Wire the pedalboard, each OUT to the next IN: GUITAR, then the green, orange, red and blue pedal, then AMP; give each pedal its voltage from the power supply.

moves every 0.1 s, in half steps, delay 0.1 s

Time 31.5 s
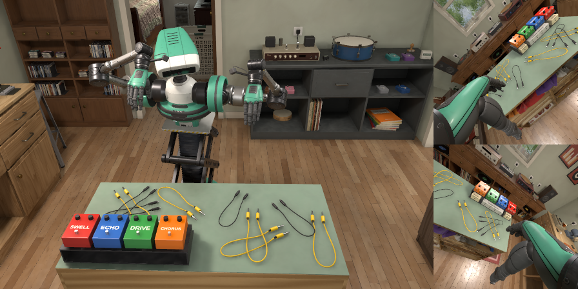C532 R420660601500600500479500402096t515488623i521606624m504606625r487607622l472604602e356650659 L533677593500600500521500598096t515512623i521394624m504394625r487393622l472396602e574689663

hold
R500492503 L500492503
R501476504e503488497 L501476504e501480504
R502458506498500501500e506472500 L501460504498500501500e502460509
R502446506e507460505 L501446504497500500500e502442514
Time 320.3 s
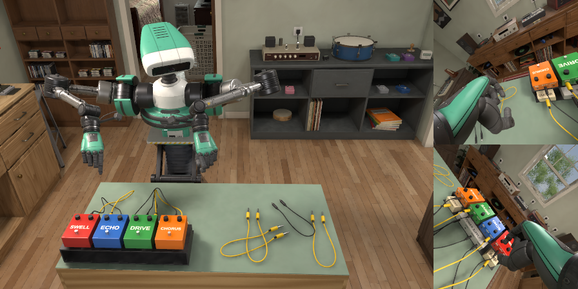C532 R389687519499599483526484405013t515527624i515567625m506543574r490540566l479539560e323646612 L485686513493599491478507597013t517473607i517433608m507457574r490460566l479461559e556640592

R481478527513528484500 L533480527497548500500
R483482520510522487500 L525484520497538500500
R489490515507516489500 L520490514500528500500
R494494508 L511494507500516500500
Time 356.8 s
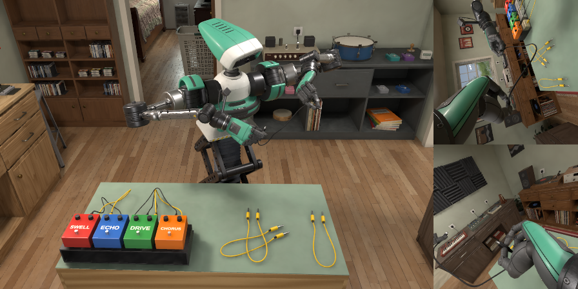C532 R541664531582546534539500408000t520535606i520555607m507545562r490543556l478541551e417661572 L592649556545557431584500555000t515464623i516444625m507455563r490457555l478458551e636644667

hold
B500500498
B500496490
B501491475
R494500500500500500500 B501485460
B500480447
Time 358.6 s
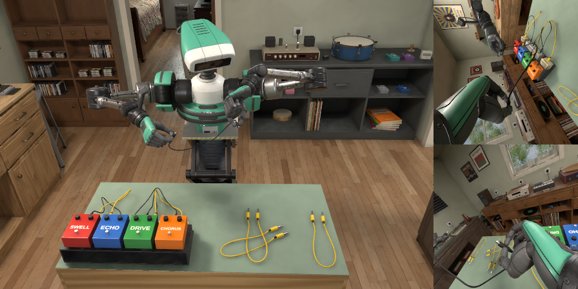C532 R460664525588547496495500400000t520535606i520555607m507545562r490543556l478541551e366661616 L517649525510557419599500513000t515464623i516444625m507455563r490457555l478458551e605644607

hold
L496498501
hold
hold
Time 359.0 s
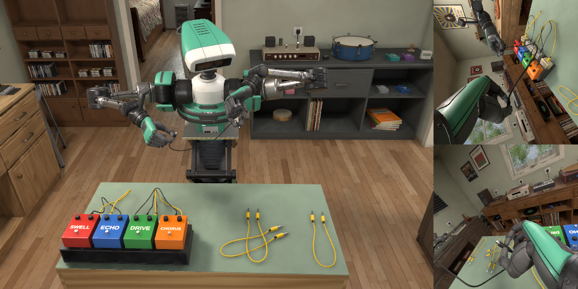C532 R460664525588546496495500400000t520535606i520555607m507545562r490543556l478541551e366661616 L517649525510557419599500513000t515464623i516444625m507455563r490457555l478458551e605644607

Rt500507498
hold
hold
hold
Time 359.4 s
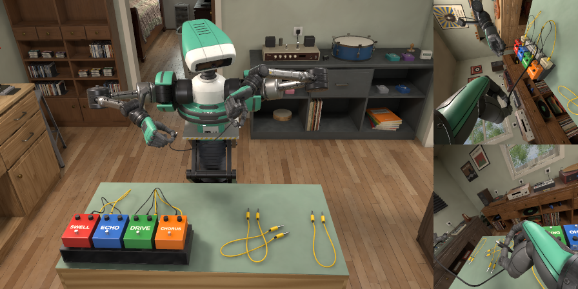C532 R460664525588547496495500400000t519535607i520555608m507545562r490543556l478541551e366661616 L517649525510557419599500513000t515464623i516444625m507455563r490457555l478458551e605644607

hold
hold
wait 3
R484502500502508506500 L480514498500502500500
R467508499503516513500 L461528497
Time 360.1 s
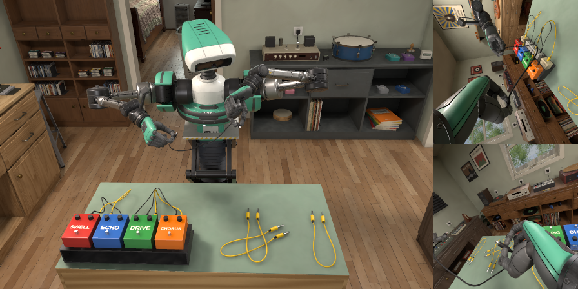C532 R460664525588547495495500400000t519535607i520555608m507545562r490543556l478541551e366661616 L517649525510557419599500513000t515464623i516444625m507455563r490457555l478458551e605643606

R452514496507522518500 L437542493502504499500
R444518495511526522500 L420552492503504500500
R435520495514530525500 L409562488503506500500e451482445
R431520496516534528500 L405566487500506500500e442484441
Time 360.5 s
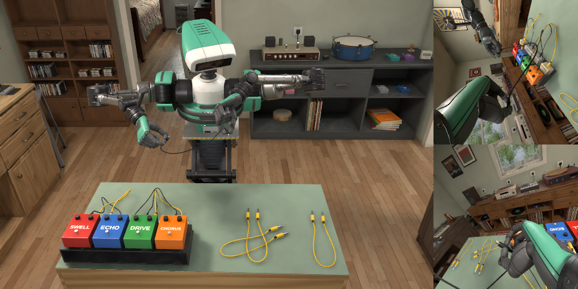C532 R451667524581557486480503402000t519535607i520555608m507545562r490543556l478541551e364660620 L505657524509558419599500511000t515464623i516444625m507455563r490457555l478458551e600641599

R428522496518536527500 L402568486500506500500e436494437
R428522493519536526500 L402572486501508502500t502488496e430504436
R430522491522536526500 L402570486501508502500
R430524491525536523500 L402568489501506502500
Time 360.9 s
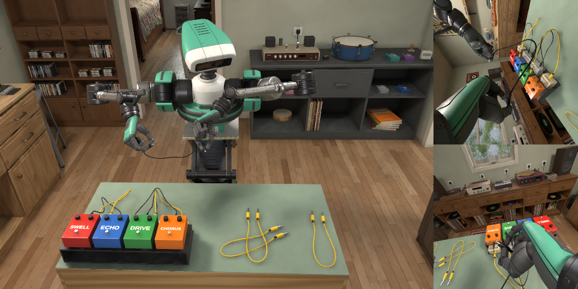C532 R435672522563573475455509411000t519535607i520555608m507545562r490543556l478541551e364659621 L484672521505559420600500506000t515464623i516444625m507455563r490457555l478458551e586640586

R430524489525536520500 L403568491501506502500
R430524489527536519500e514482473 L403568491500508500500
R430524489530534517500e515478471 L403568491500508500500
R429526487531534515500 L403568488501506502500
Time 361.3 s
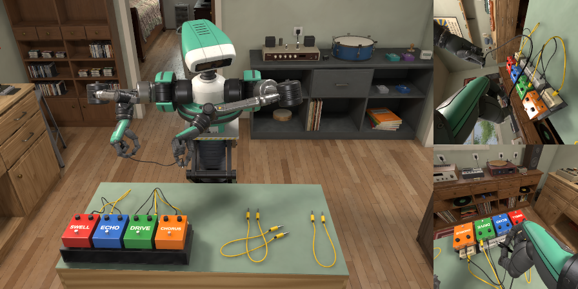C532 R417679520543587476429516431000t519535607i520555608m507545562r490543556l478541551e367655615 L460689518501561420600499501000t516464623i516444625m507455563r490457555l478458551e563646572

R427528488532536512500 L402568486501506502500
R427530488532536510500 L400568485501508502500e404540479
R426528487532536507500 L400568488500508500500
R429528487531534505500 L403568491500506500500
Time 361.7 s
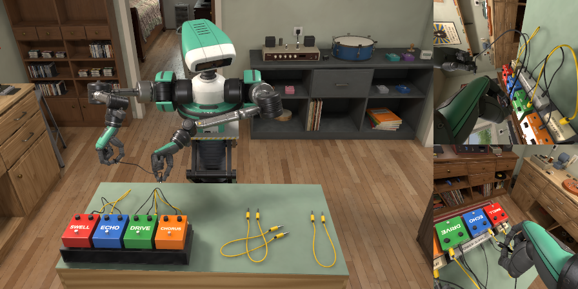C532 R401685517531594488413523457000t519535607i520555608m507545562r490543556l478541551e371653608 L439703515497562422600500496000t516464623i516444625m507455563r490457555l478458551e543655567

R439538487527530504500 L415580493500506500500
R453548485523522502500 L433590489e436598505
R473558484513512500500 L461602486500504503500e462626508
R490560482 L489608481e485626516
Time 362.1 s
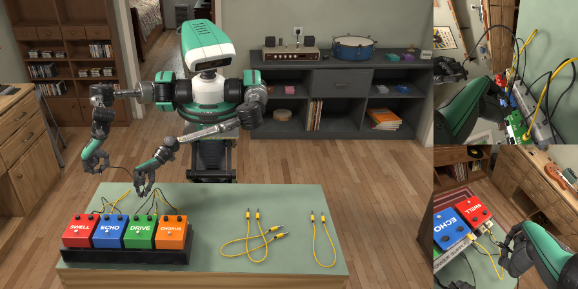C532 R389694515529596500406528479000t519535607i520555608m507545562r490543556l478541551e375654601 L422721513495563422600499493000t516464623i516444625m507455563r490457555l478458551e528674568

R500552484 L507590478498500501500e496602520
R501544489 L514570480e501578520
R499532490 L517542477e505542512
R499524493 L518518474e505514503
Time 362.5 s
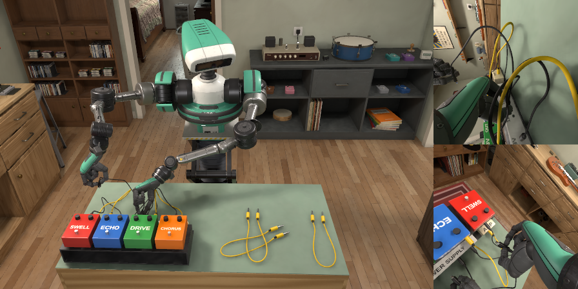C532 R388705512529596500406528480000t519535607i520555608m507545562r490543556l478541551e376657599 L423739509494563423600500493000t516464623i516444625m507455563r490457555l478458551e528690571

L511504482
R500504500
hold
hold
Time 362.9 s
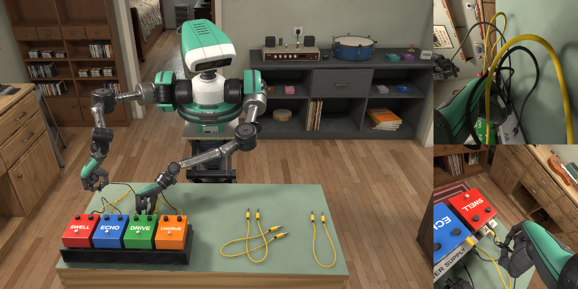C532 R388707511529596500406528480000t519535607i520555608m507545562r490543556l478541551e376658599 L425740506494563422600500493000t516464623i516444625m507455563r490457555l478458551e528690571

R500498500
hold
L503500497499502498500t501483494i503518493
L505500493497506500500t501482494i503519492
L505500490496506501500e507510502
L504500489496506501500e503514503
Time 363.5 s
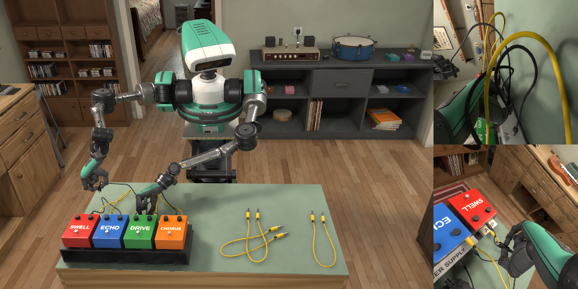C532 R388707511529596500406528480000t519535607i520555608m507545562r490543556l478541551e376658599 L425740505492561421600500490000t515464624i516444625m507455563r490457555l478458551e529691571

L502500490e500510503
L499496490t502481493i504519492
L499498493
hold
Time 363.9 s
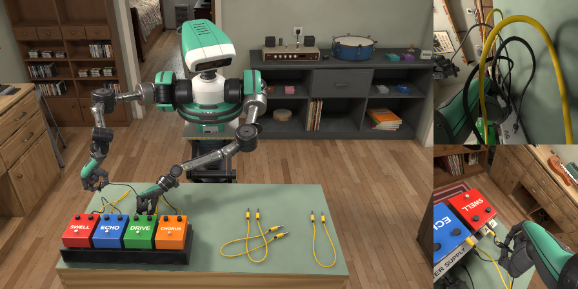C532 R388707511529596500406528480000t519535607i520555608m507545562r490543556l478541551e376658599 L426740503491560421599500488000t515464624i519444626m507455563r490457555l478458551e529692572

hold
Lt502491496i494506497m500500499
Lt503490496i494507497
Lt502509503i494495503m500501511r500503511l501503509
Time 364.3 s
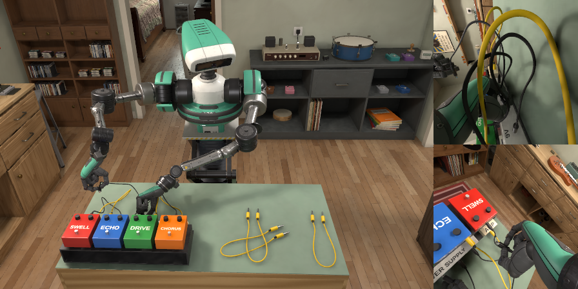C532 R388707511529596500406528480000t519535607i520555608m507545562r490543556l478541551e376658599 L426740503491560421599500488000t512456621i520452623m507455563r490457555l478458551e528692572

Li498498502
Li500500501
Rt500507496 Lt502505501i499491500m499499505r500500502
Lt501510500i498483499m499499504
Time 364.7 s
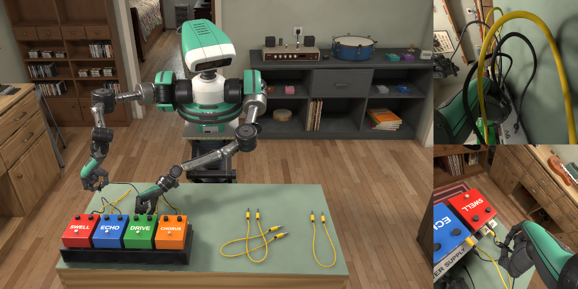C532 R388707511529596500406528480000t519535607i520555608m507545562r490543556l478541551e376658599 L425740503491560421599500488000t514463624i516447626m507457572r490460566l479461559e528692572

Lt501515500i498478497
Lt501514500i499482497m500500502
L500500500i500496500m500500499
Lt500505500i500504502
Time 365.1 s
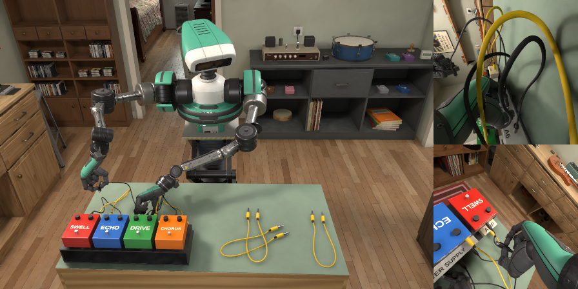C532 R388707511529596500406528480000t519535606i520555608m507545562r490543556l478541551e376658599 L426740502491560421599500488023t516479624i515425623m506456576r490460566l479461559e528692571

Lt500502500i500506502
Lt500499500
Lt500498500i500502500
Lt500497500
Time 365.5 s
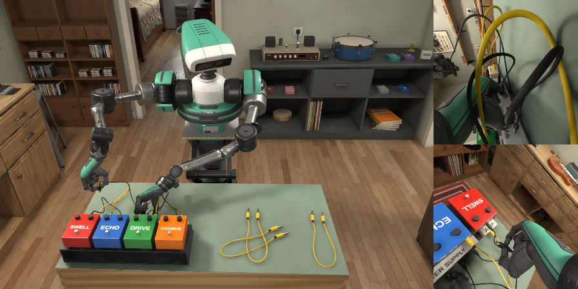C532 R388707511529596500406528480000t519535606i520555608m507545562r490543556l478541551e376658599 L426740502491560421599500488022t515480624i515430625m506456574r490460566l479461559e528692572

Lt500496500
Lt500496500
hold
hold
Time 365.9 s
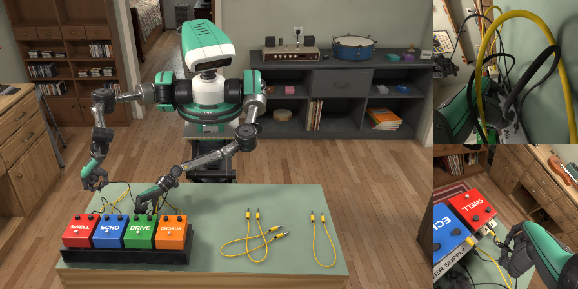C532 R388707511529596500406528480000t519535606i520555608m507545562r490543556l478541551e376658599 L426740503491560421599500488018t516476624i515430625m506456574r490460566l479461559e528692572

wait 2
L501498502t500497500i500504500
L500494506t499492500i500510500
L499490511t499498500i500503500
L501486517i500501500
L502484524t500504500i500494500
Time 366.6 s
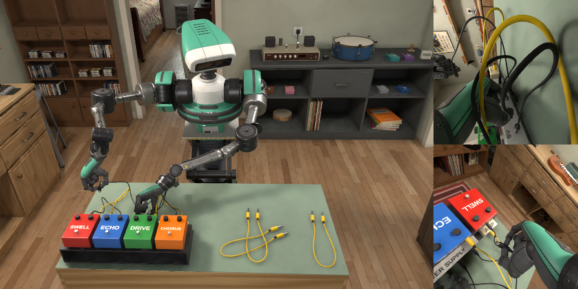C532 R388707511529596500406528480000t519535606i520555608m507545562r490543556l478541551e376658599 L426739504491560421599500488010t515471624i515436625m506456575r490460566l479461559e530692571

L502482530
L503476537
L503468550
L504452551
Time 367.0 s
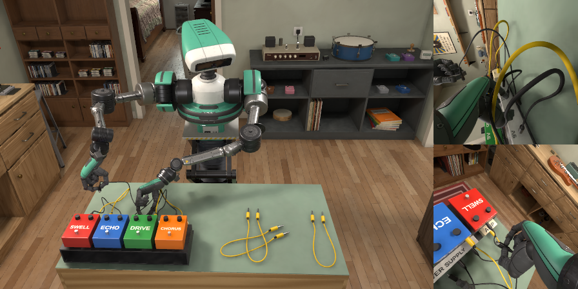C532 R388707511529596500406528480000t519535606i520555608m507545562r490543556l478541551e376658599 L426735510490560421599500488016t515474624i516432626m506456575r490460566l479461559e533692571

L502422540
L502400524e511448482
L500398516
L499412508
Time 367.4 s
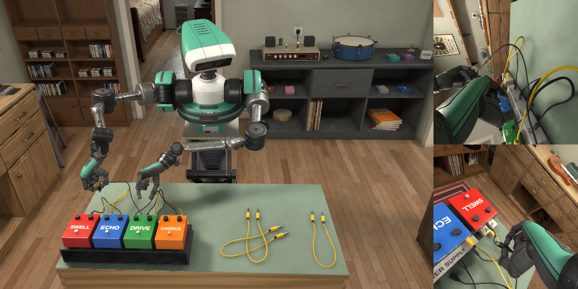C532 R388707511529596500406528480000t519535606i520555608m507545562r490543556l478541551e376658599 L427720518490560421599500488016t515474624i516431626m506456575r490460566l479461559e538687569

L498434507
L500456506
L500478503
hold
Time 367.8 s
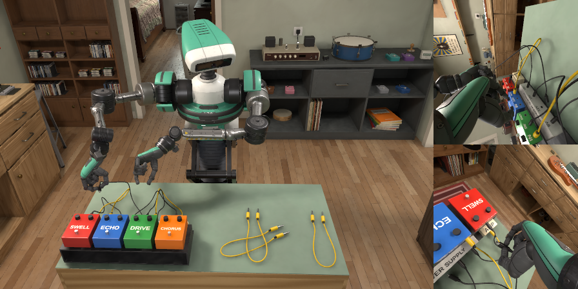C532 R388707511529596500406528480000t519535606i520555608m507545562r490543556l478541551e376658599 L426706520490560421599500488016t515474624i516431626m506456575r490460566l479461559e538679567

hold
hold
R503488500493494501500
R507474502484488500500
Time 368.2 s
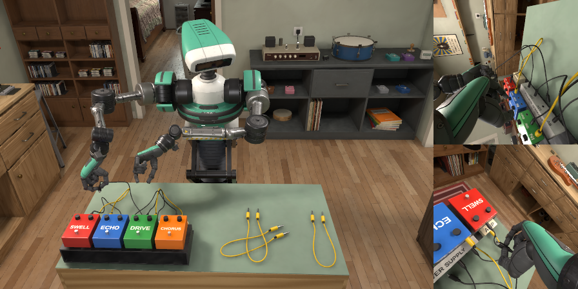C532 R388706510528596499406527478000t519535606i520555608m507545562r490543556l478541551e375658600 L426705520491560421599500488016t515474624i516431626m506456575r490460566l479461559e538679567

R508460504476480499500
R510450505471472496500e467496551
R510442505465468493500e467500560
R511436504463464490500e468506567
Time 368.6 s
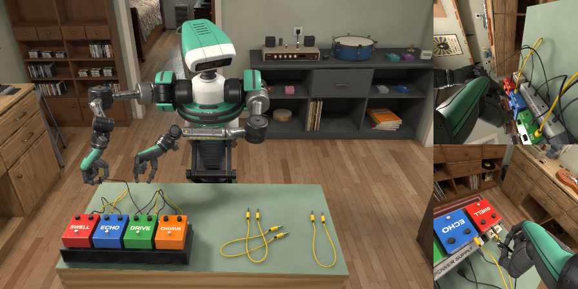C532 R390696511532593484413523456000t519535606i520555608m507545562r490543556l478541551e369657610 L426705520490560421599500488016t515474624i516431626m506456575r490460566l479461559e538679567

R510434502461464486500
R508428501462464483500
R507420499462464480500
R508416501465462477500 L501500502502498499500t500501500
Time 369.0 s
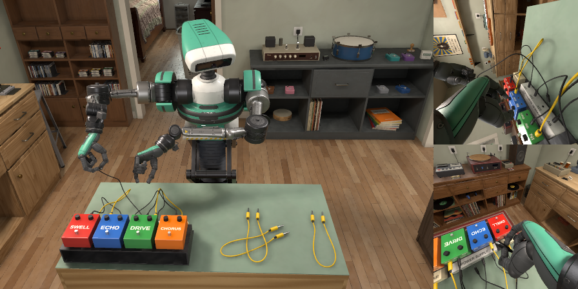C532 R392683510546584472428516432000t519535606i520555608m507545562r490543556l478541551e364659620 L426705520491560421599500488016t515474624i516431626m506456575r490460566l479461559e538679567

R507406499468462475500 L506498500509492498500
R504398499470464471500 L509498498516482500500t500502500i499499500
R504390499473464468500 L515498496524474501500
R507386499476466468500 L517500496531468500500t500502500i499498500
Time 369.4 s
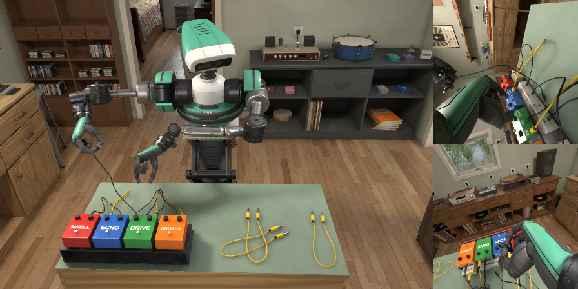C532 R395659510572563471456509411000t519535606i520555608m507545562r490543556l478541551e363660625 L429705520500569427600500500018t515476624i515431626m506456575r490460566l479461559e535678567

R512380498480468470500e514476470 L520498493535462501500i500498500
R512378498484470472500 L523500493536460506500t500502500i500498500e480486501
R510378499485472473500 L523500493537458510500i500498500e490472498
R507384499488474473500 L526498494536458511500t500502501i500498500e495468497
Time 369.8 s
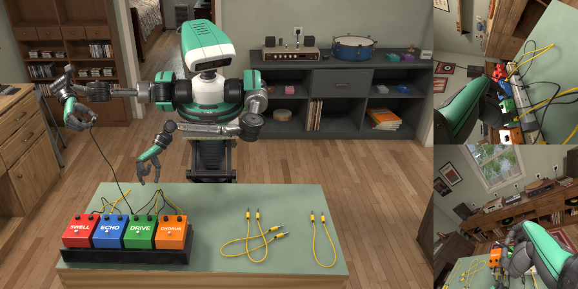C532 R397635510587546480475504403000t519535606i520555608m507545562r490543556l478541551e365656619 L433706519513584447597500524020t515478624i515429626m506456575r490460566l479461559e532677567

R506394498491478474500 L526500494537458513500e499484498
R507404496492480478500 L526500491536458517500t500502500i500498500e504498499
R507428499494484484500 L526502491532458520500
R511446501498490488500 L529500491532460522500
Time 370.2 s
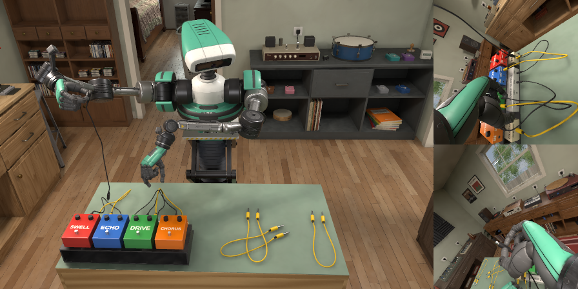C532 R399612511596528494493500400000t519535606i520555608m507545562r490543556l478541551e375647605 L439707519514597479582500557024t515480624i515426626m506456575r490460566l479461559e533674567

R529472504499496493500 L530500493531460524500t501501500i500499500
R551490507 L532502494528458526500t501502500i500498500
R562500511 L530502495525458529500
R566500510500500500500 L530502495523458530500t500502500i500498500
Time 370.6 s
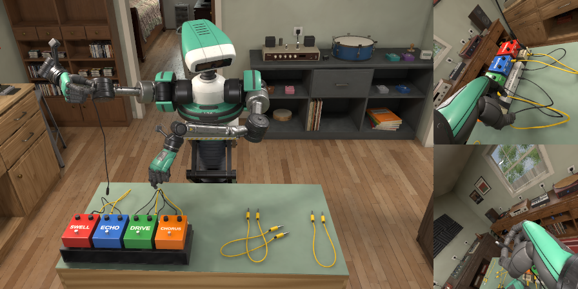C532 R408608512597525495495500400000t519535606i520555608m507545562r490543556l478541551e374648606 L445707518497600502561501579026t515482624i515424626m506456575r490460566l479461559e539679567

R566498510 L533504496522460532500
R564498511 L533506496519460534500t500502500i500498500
R564500511e492498512 L533506498517458535500e554536512
R563500512 L533506501514458535500t500502500i500498500
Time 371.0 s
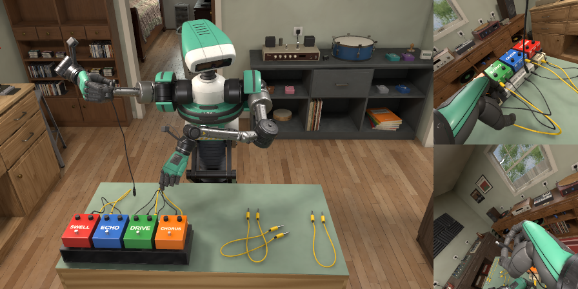C532 R420608514597525496495500400000t519535606i520555608m507545562r490543556l478541551e372649607 L450708518473596510538501592029t515483624i515423626m506456575r490460566l479461559e547685568

R561498513 L530504501510462533500
R561500513 L527506501506468532500t500502500
R561500513 L521504500504474526500
R559500513 L516502500503480519500
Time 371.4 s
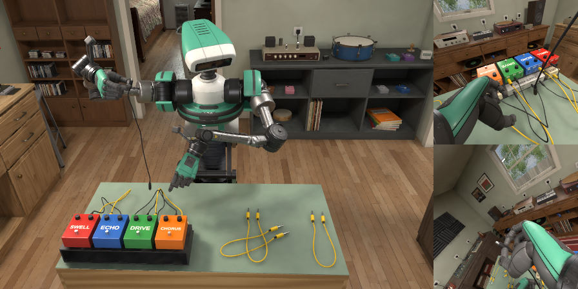C532 R435608517597525495495500400000t519535606i520555608m507545562r490543556l478541551e372649609 L456709518447585505510500599032t515485624i515421626m506456575r490460566l479461559e559695573

R536500509 L508500501501488510500
hold
hold
hold
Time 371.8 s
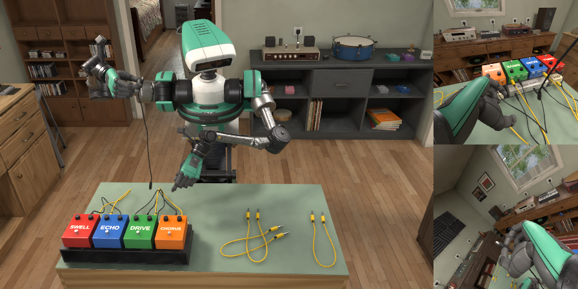C532 R440608518597525495495500400000t519535606i520555608m507545562r490543556l478541551e372649609 L457709518443582502505501600032t515486624i515421626m506456575r490460566l479461559e561697574

R500498500
hold
hold
R501498502
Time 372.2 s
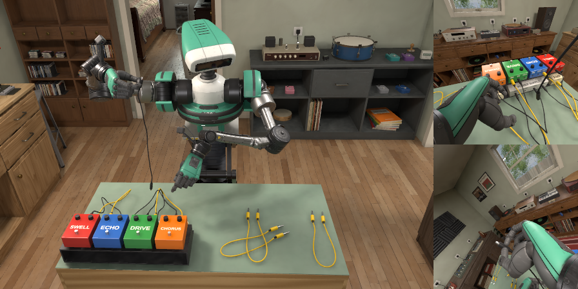C532 R440608518597525496495500400000t519535606i520555608m507545562r490543556l478541551e372649608 L457709518443582502505500600032t515486624i515421626m506456575r490460566l479461559e561697574

hold
hold
R500498500
hold
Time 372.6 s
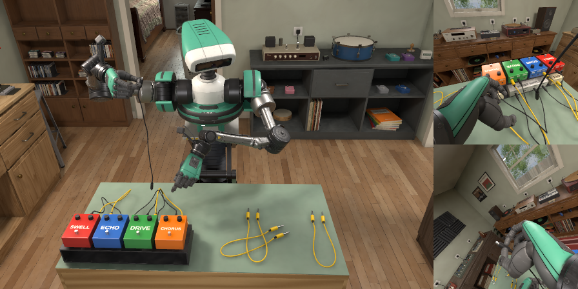C532 R440608518597525496495500400000t519535606i520555608m507545562r490543556l478541551e372648608 L457709518443582502505500600032t515486624i515421626m506456575r490460566l479461559e561697574

hold
hold
hold
Rt500506498
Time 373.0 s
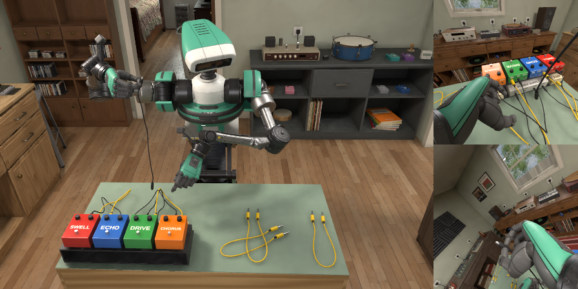C532 R440608518597525496495500400000t519535606i520555608m507545562r490543556l478541551e372648608 L457709518443582502505501600032t515486624i515421626m506456575r490460566l479461559e561697574

hold
hold
hold
L487502498505500509500t500499500i500501500
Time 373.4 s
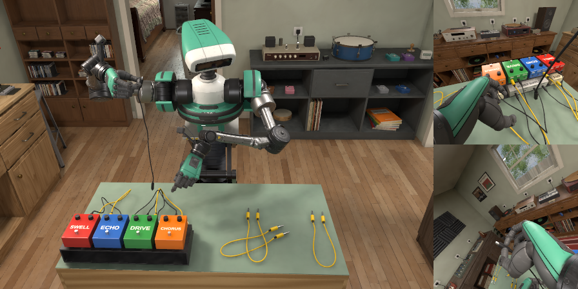C532 R440608518597525496495500400000t519535606i520555608m507545562r490543556l478541551e372648608 L457709518443582502505500600032t515486624i515421626m506456575r490460566l479461559e561697574

L473504496510500518500t500494499i500506499m500500499r500500499l500500499
L453506498512500524500t500497500i500502500r499500500l500499500
L438506498514498525500t500496500i500505500r500500501
L436504502510498518500t500497500r500500501l500500501
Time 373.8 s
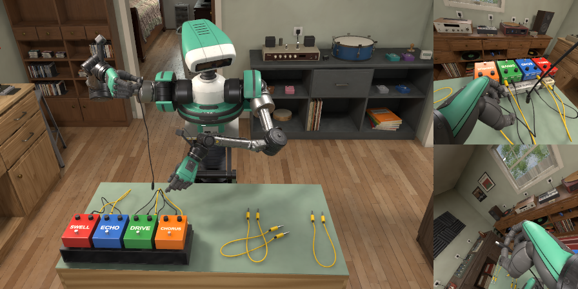C532 R440608518597525496495500400000t519535606i520555608m507545562r490543556l478541551e372648608 L449710517433574508505494600027t515482624i515424625m506456574r490460566l479461559e557699574

L444500503t500499500i500501500m500500501e458496494
L457498502t500494499i500506499m500500499r500500499l500500499
L470498502t500499500i500501500m500500501l501500500
R501500502 L484500503t500496500i500505499m500501500
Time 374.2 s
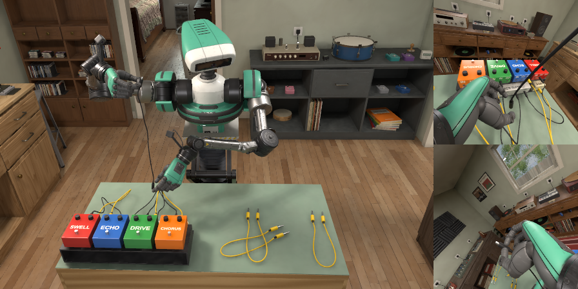C532 R440608518597525496495500400000t519535606i520555608m507545562r490543556l478541551e372648608 L438710517429570510505491599020t515478624i516429625m506456573r490460566l478461559e548700573

Lt501490499i501511498m500500498r500500498l500500498
Lt500501500i500499500m500500501r500500501l499500500
Li499495501m500500501r500500501l500500501
Lt499501501i499498501
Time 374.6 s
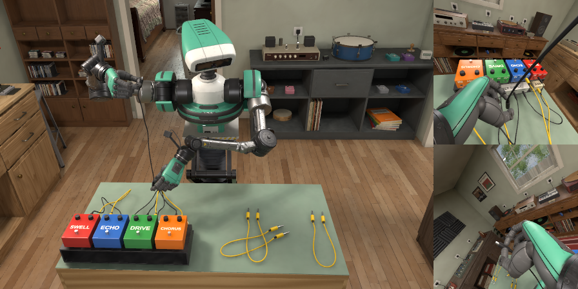C532 R440608518597525496495500400000t519535606i520555608m507545562r490543556l478541551e372648608 L437710518429570510505491599017t515476624i516431625m506457574r490460566l478461559e546700573

hold
Lt500495500i500504500
Lt500495500i500504500
Lt500495500i500504500
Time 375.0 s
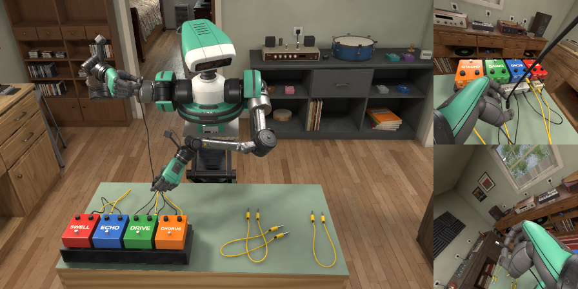C532 R440608518597525496495500400000t519535606i520555608m507545562r490543556l478541551e372648608 L437710518429570510505491600013t515473624i515433625m506457574r490460566l479461560e546700573

Lt500496500i500505500
Lt500496500i500505500
Lt500496500i500505500
Lt500496500i501505500
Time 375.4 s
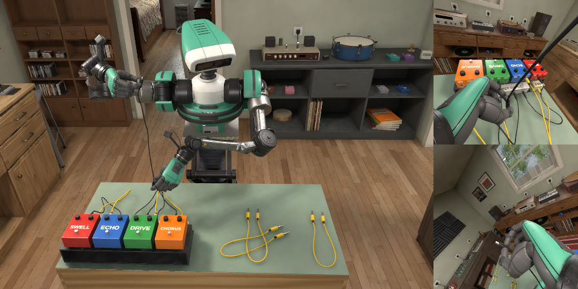C532 R440608518597525496495500400000t519535606i520555608m507545562r490543556l478541551e372648608 L437710518429570510505491600004t515467624i516439625m506457574r490460566l479461560e546700573

Lt500496500i501505500
Lt500496500i501505500
Lt500496498i500505498r500500499l500500499
Lt501490497i501510496m500500497r500500497l500500497
